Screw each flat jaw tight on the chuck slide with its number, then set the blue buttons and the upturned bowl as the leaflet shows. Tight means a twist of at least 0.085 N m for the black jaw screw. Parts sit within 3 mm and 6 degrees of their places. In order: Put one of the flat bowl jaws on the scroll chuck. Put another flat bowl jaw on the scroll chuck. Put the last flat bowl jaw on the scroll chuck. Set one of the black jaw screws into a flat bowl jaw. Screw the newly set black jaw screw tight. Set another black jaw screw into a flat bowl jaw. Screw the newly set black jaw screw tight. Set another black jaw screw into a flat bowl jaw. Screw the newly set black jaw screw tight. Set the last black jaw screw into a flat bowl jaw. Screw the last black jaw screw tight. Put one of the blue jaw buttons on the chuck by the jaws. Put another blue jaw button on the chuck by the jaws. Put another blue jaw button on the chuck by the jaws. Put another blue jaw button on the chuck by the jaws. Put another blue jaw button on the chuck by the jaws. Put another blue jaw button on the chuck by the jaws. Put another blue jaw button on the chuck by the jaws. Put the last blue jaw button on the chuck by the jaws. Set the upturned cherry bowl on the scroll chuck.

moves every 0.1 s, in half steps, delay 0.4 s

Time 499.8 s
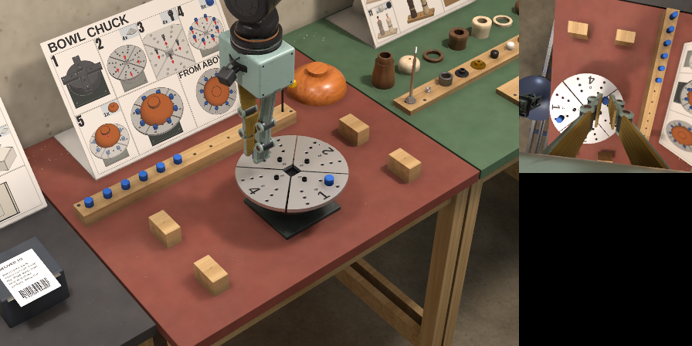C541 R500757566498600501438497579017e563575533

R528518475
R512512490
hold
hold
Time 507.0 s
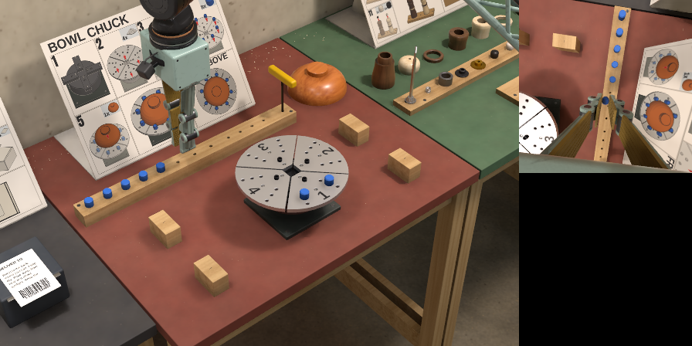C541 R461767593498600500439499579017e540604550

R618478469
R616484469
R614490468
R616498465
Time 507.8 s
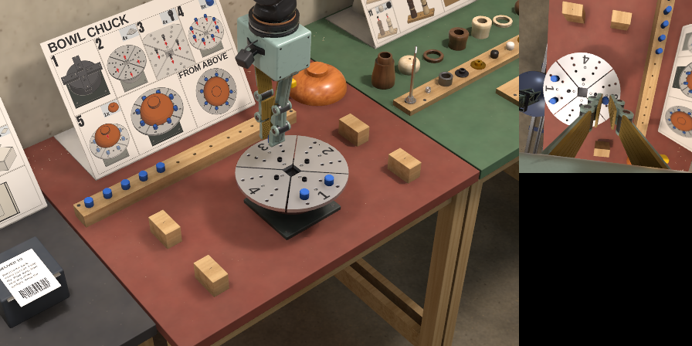C541 R509757580497600500439498579017e568576543

R537520491
R515514495
hold
R500500500
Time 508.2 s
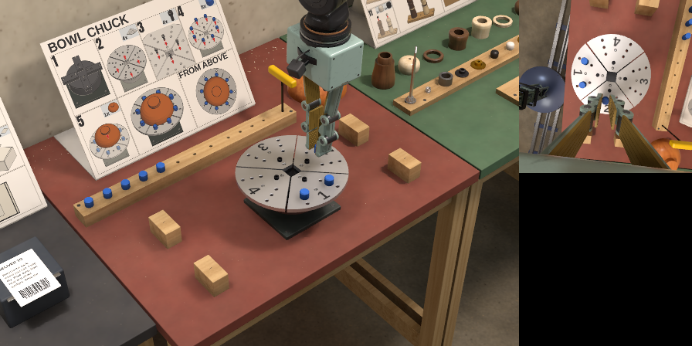C541 R528759575497600500439498579017e575571543

hold
hold
hold
hold
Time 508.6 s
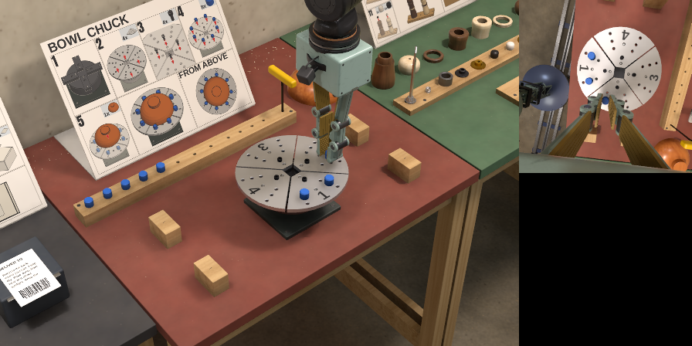C541 R530761575500600500439500579017e575572543

R502502498
R503504495
R503506495
R504508497
R502510500
R500512502
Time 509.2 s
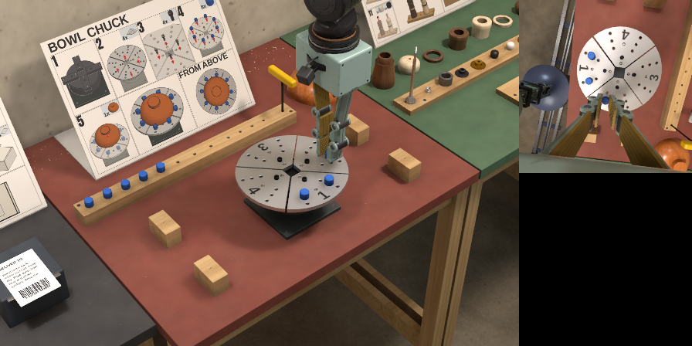C541 R530762574500600499439500579017e574572543

R500510500
R500504500
R500500500
hold
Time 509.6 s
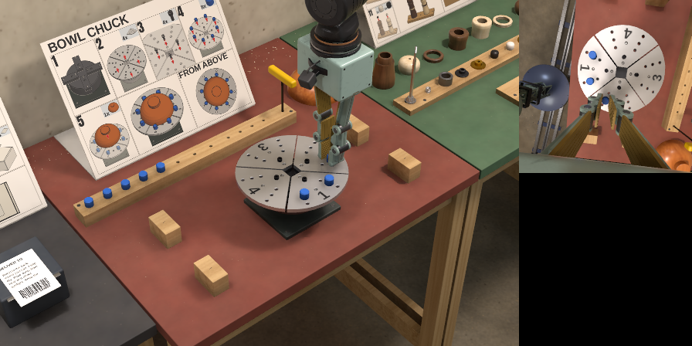C541 R531764574500600499439500579017e573573544

hold
hold
hold
hold
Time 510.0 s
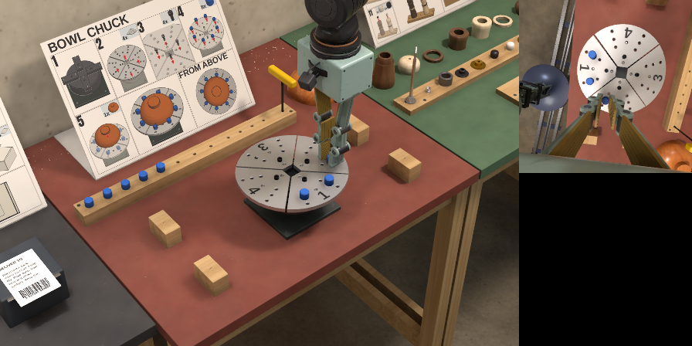C541 R531764574500600499439500579017e573573544

R500500500500500500514
R500500500500500500512
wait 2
R498494500
R498482500
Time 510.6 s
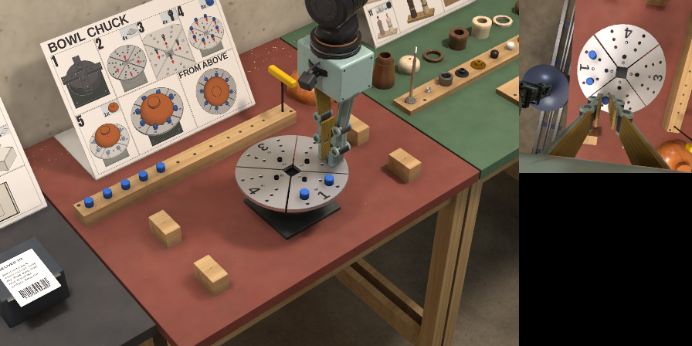C541 R531764574500600499439500579021e573573544

R490474502
R472474505
R443480510
R414488517
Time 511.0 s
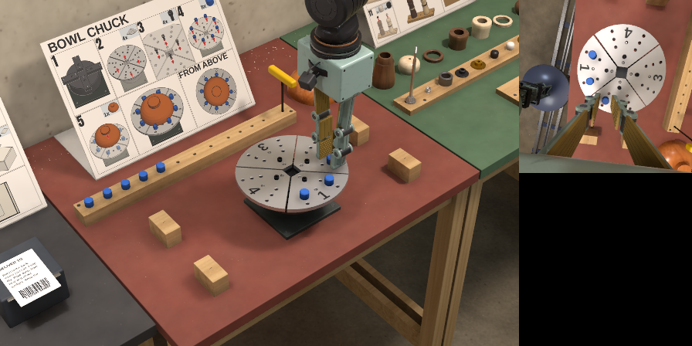C541 R531763574500600499439500579029e574573544

R394498521
R386504522
R386508520
R384512521
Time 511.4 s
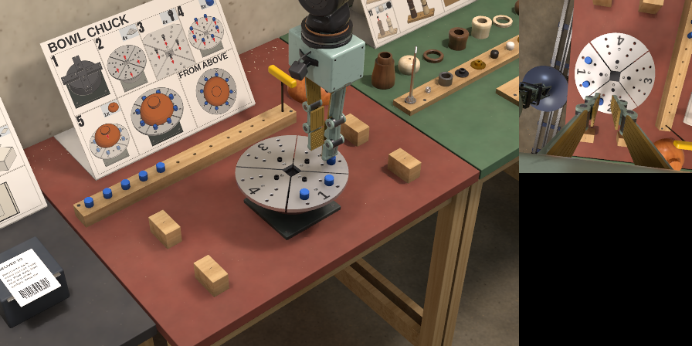C541 R523758575500600500439500579029e572573542

R382516521
R384518521
R386520522
R386526524
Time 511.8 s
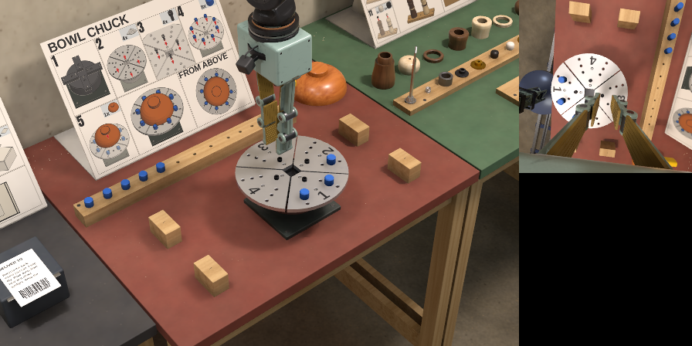C541 R499758580501600499439502579029e559583543

R387530526
R388534524
R396538523
R408542518
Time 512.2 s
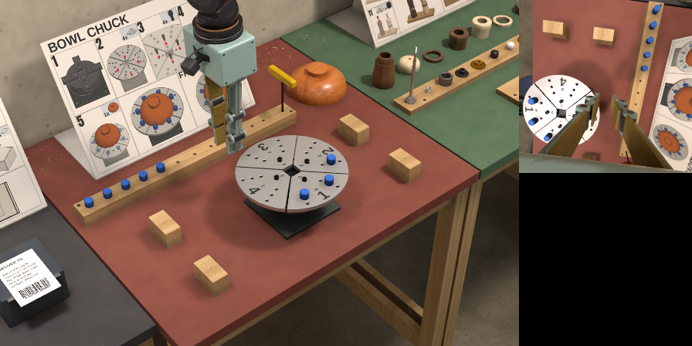C541 R475762584502600499439502579029e545596546

R429542513
R457536508
R480526504
R492514503
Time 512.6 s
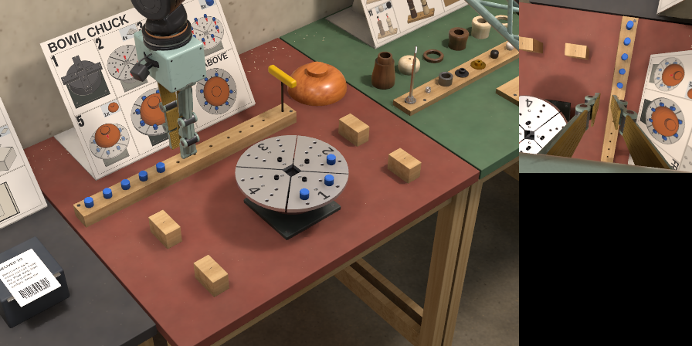C541 R452769588502600498439503579029e531613548

hold
hold
hold
hold
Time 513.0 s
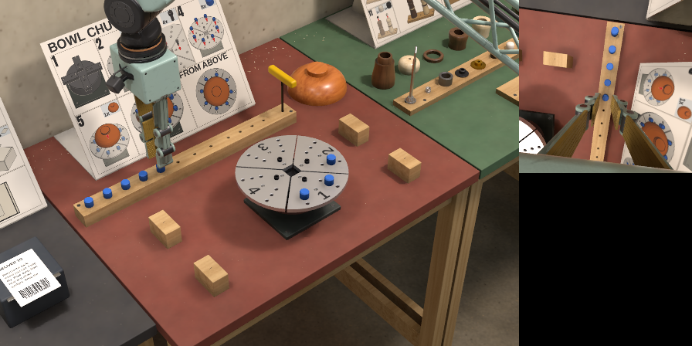C541 R444775590501600499439502579029e527620549

hold
hold
R502508498
R504518497500498500500
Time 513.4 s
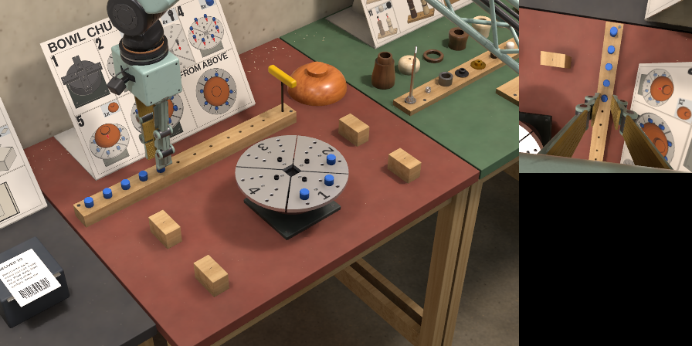C541 R444775590500600499439500579029e528619549

R504524497
R502520498500500500482
hold
R500504498
hold
